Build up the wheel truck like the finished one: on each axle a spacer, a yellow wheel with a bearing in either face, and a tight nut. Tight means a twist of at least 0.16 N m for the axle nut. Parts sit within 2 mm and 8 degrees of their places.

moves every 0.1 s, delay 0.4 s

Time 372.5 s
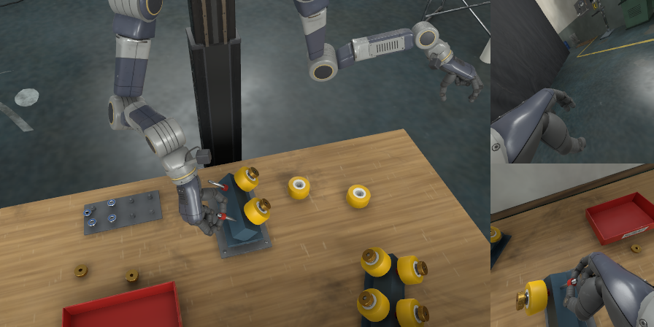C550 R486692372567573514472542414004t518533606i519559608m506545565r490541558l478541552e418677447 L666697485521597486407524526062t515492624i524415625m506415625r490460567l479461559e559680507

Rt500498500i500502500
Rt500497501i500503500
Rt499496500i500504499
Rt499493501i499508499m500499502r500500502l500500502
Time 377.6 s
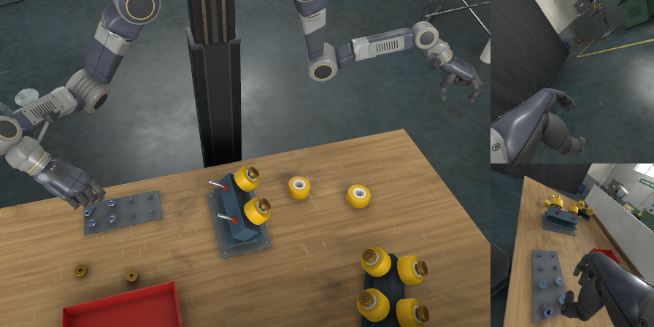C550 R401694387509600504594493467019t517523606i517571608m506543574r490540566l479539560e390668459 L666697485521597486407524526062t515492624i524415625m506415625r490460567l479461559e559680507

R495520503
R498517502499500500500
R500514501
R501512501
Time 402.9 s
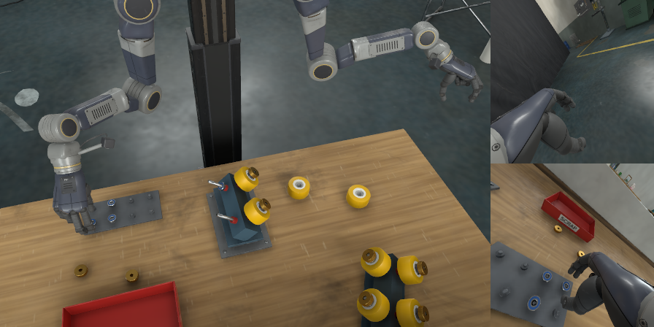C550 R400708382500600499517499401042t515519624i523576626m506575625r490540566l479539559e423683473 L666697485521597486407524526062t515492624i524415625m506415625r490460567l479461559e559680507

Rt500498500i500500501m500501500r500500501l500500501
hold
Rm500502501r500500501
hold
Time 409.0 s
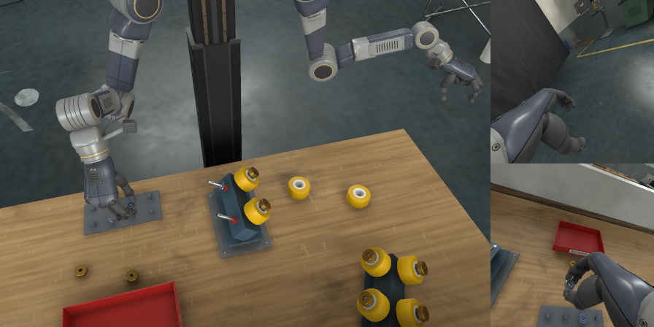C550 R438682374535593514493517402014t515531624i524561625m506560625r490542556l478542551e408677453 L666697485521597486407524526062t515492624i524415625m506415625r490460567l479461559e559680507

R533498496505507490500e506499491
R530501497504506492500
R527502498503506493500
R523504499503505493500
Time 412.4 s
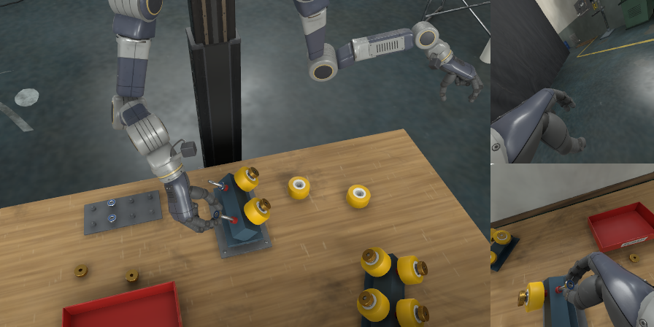C550 R482686370568571516480540410014t515531624i523560625m506560625r490543555l478542551e419678447 L666697485521597486407524526062t515492624i524415625m506415625r490460567l479461559e559680507

hold
hold
hold
hold
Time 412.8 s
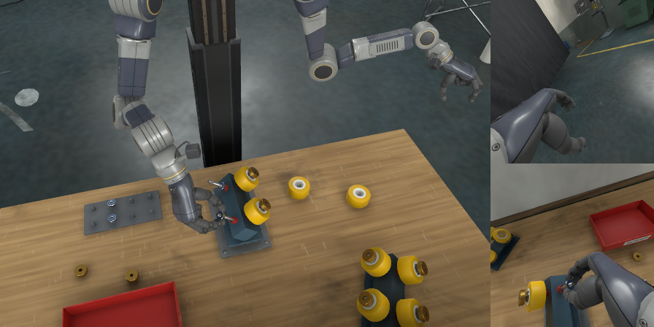C550 R484688371568571516480540410014t515531624i523560626m506560625r490543555l478542551e420678448 L666697485521597486407524526062t515492624i524415625m506415625r490460567l479461559e559680507

Rt500506499i500497499m500498499
Rt500499500i500499500m500499500
Rt500499500i500502500m500502500
Rt500498500i500503500m500503500
Rt500497500i500504500m500504500
Rt500493500i500509500m500508500r500499502l500499501
Rm500508500r500498506l501498505
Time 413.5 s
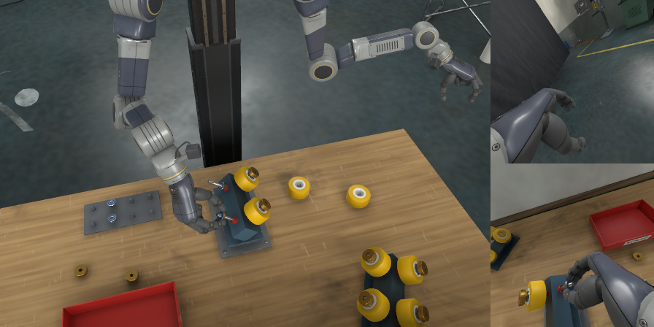C550 R484688371568571516480540410016t515529625i524561626m506561625r490543555l478542551e420678448 L666697485521597486407524526062t515492624i524415625m506415625r490460567l479461559e559680507

Rr500499504l501499504
Rm501503500r500498504l501498504
Rr500499505l500499504
Rl500499504
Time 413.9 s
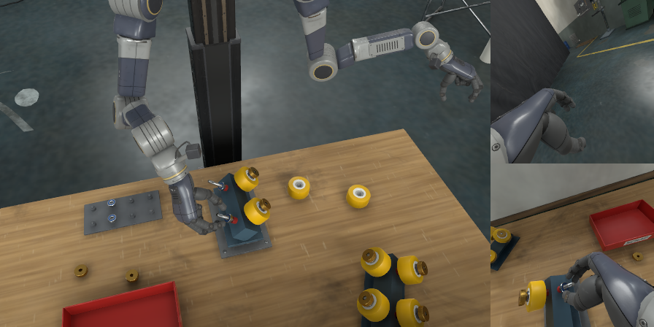C550 R484688371568571516480540410027t515525625i523568626m506567625r490542556l478541551e420678448 L666697485521597486407524526062t515492624i524415625m506415625r490460567l479461559e559680507

Rr500500504l500501503
Rl501500502
hold
hold
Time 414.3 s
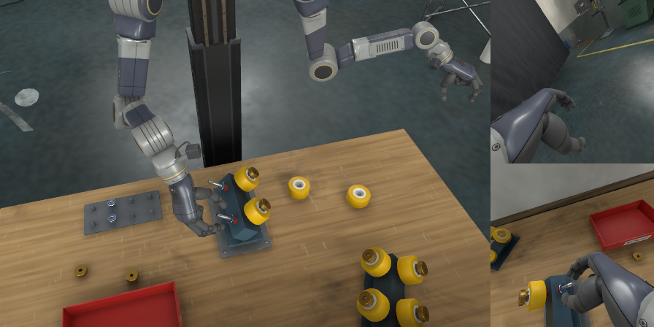C550 R484688371568571516480540410034t515522625i523571626m506571625r490540563l478539557e420678448 L666697485521597486407524526062t515492624i524415625m506415625r490460567l479461559e559680507

R495496500
R491492500
R487489499
R484487498e491496494
R480486498499498501500
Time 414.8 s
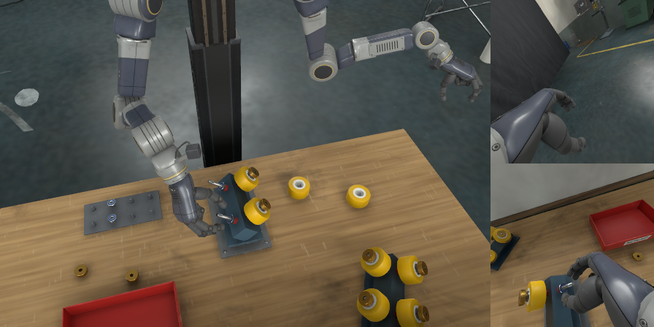C550 R483688371568571516480540410034t515522625i523571626m507572625r490540566l479539560e420678448 L666697485521597486407524526062t515492624i524415625m506415625r490460567l479461559e559680507

R477487500498496502500
R475490502496493504500
R474493503494491505500i500501500
R473495505494489506500
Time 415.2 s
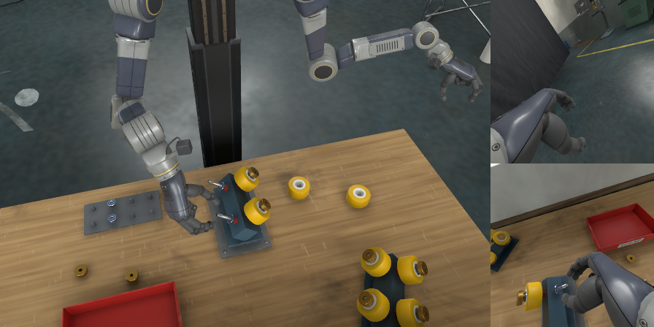C550 R477683370568571516480539410034t515522625i523571626m507572625r490540566l479539560e417677446 L666697485521597486407524526062t515492624i524415625m506415625r490460567l479461559e559680507

R472497507493487508500
R471499508492487508500
R471501508493487508500
R471502507493486508500
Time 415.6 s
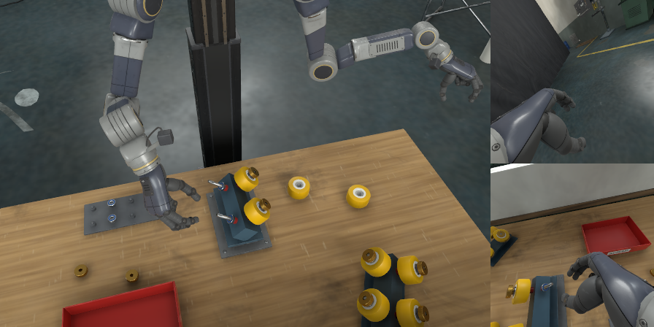C550 R466679371561577518488532406035t515522625i523572626m507572625r490540566l479539560e413676447 L666697485521597486407524526062t515492624i524415625m506415625r490460567l479461559e559680508

R472503507493486508500t500499500m500501500
R472505507493487508500e491499510
R472505508492487508500
R472505509492486508500
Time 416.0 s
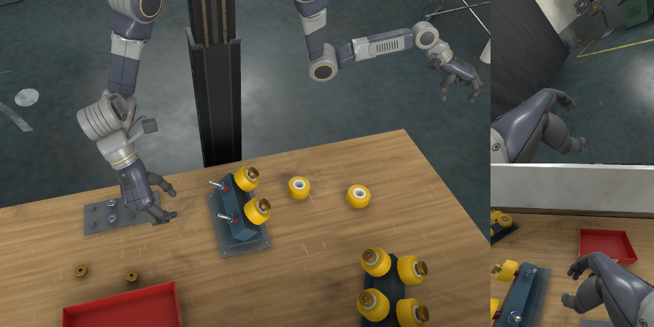C550 R453679374547586520505520402035t515522625i523572626m507572625r490540566l479539560e410676450 L666697485521597486407524526062t515492624i524415625m506415625r490460567l479461559e559680508

R473507510492486509500
R473508510493486509500
R472509509493487508500
R473511508493487508500
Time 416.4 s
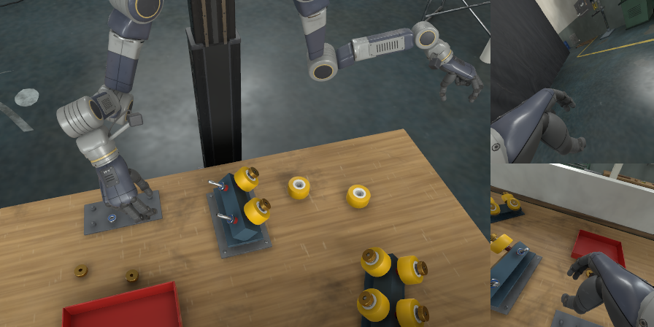C550 R442682376534592518521512403036t515521625i523572626m507572625r490540566l479539560e408676454 L666697485521597486407524526062t515492624i524415625m506415625r490460567l479461559e559680507

R475513507492486508500i500501500
R478514508493487508500
R480515508494488507500
R481516508494489506500
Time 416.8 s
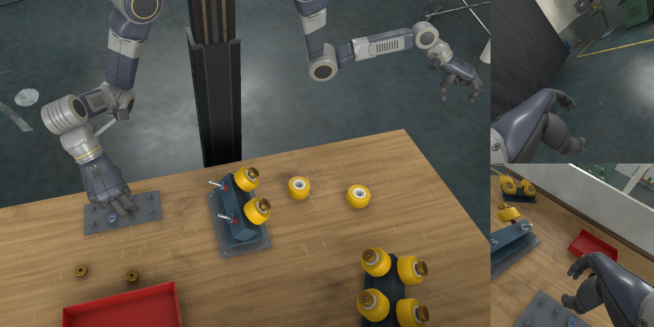C550 R429685380519597513540504408036t515521625i523572626m507572625r490540566l479539560e407678459 L666697485521597486407524526062t515492624i524415625m506415625r490460567l479461559e559680507

R482518507495491506500
R485521506497495504500
R490522505
R494519503
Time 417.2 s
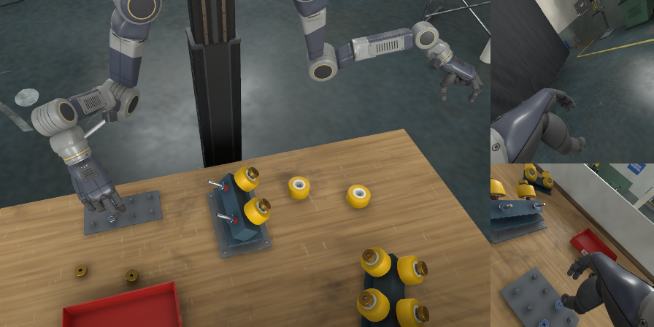C550 R417693383504600503558500419037t515521625i524573626m507573625r490540566l479539560e410679466 L666697485521597486407524526062t515492624i524415625m506415625r490460567l479461559e559680507

R497515501
R500513502
R501511501
R500509501e501501503
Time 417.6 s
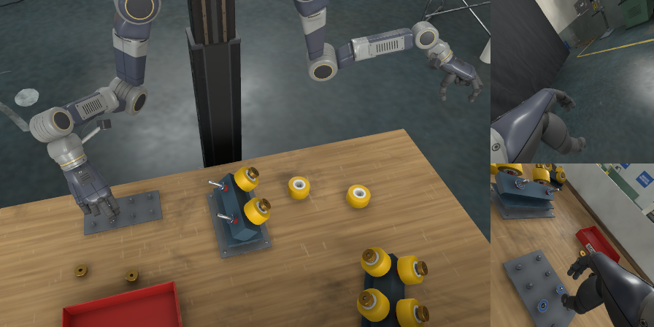C550 R412702385500600500564500423037t515521625i524573626m507572625r490540566l479539560e414681469 L666697485521597486407524526062t515492624i524415625m506415625r490460567l479461559e559680507

R500507501
R499505501
R499505501
R499503501
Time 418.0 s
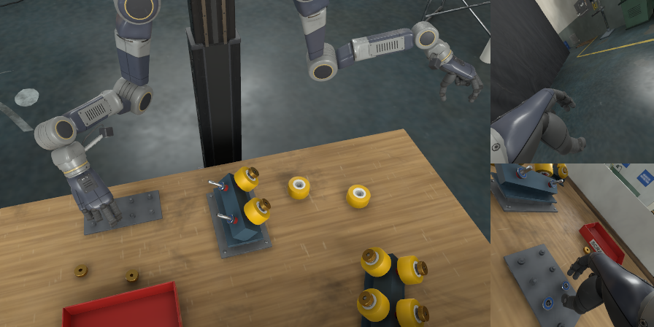C550 R412707385500600500563500423037t515521625i524573626m507572625r490540566l479539560e417682470 L666697485521597486407524526062t515492624i524415625m506415625r490460567l479461559e559680507

hold
hold
hold
hold
